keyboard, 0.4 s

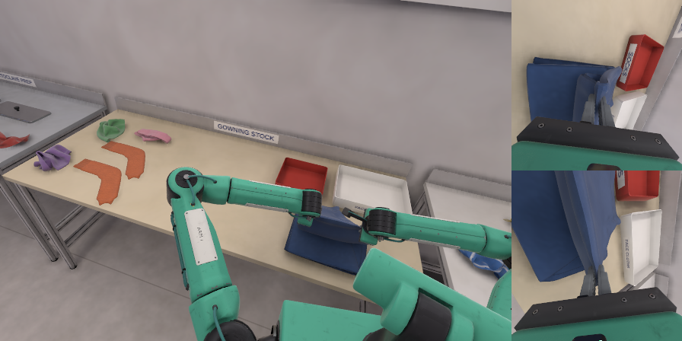R 441 748 632, 17 82 55, 25 -58 78, 6. L 244 748 697, 19 81 55, 25 -58 77, 8. Base. Camera 901, 4 62 78, 100 -7 0

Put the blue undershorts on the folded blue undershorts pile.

R> a6 f24 s19 i2 x1 L> a7 f24 s18 i2 x4
